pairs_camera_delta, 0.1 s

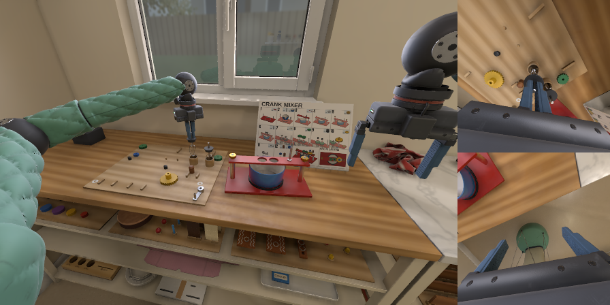R 322 26 371, 0 88 47, 93 17 -33, 110. L -165 -77 789, 1 88 47, 88 -23 42, 7. Base. Camera 461, 0 -88 -48

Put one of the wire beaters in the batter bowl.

L: position x=-1 y=-8 z=-4 rotation rx=+0.1 ry=+0.0 rz=+0.0 grip=-6
